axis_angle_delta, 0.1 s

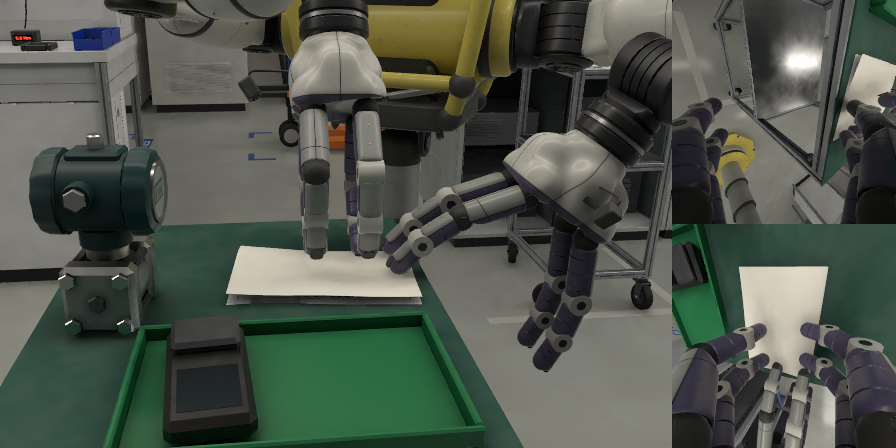R 813 198 1007, 33 17 -93, -82 -44 -37, 54, tips 29 -40 235, 29 40 234, -29 40 234, -29 -40 235. L 731 345 920, 28 -52 -80, 38 -71 59, 202, tips 29 117 234, 29 -117 235, -29 -117 235, -29 117 234. Camera 1514 500 1309, -86 -37 -35, -40 92 0

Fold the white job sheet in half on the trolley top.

right position: 0.0 0.0 0.0; gripper: 5.5; thumb: 0.0 0.0 0.0; index: 0.0 0.0 0.0; middle: 0.0 0.0 0.0; ring: 0.0 0.0 0.0
left position: 0.0 0.0 -0.1; rotation: 0.82 0.57 0.04 0.4; thumb: 0.0 -0.2 0.1; ring: 0.0 -0.2 0.1
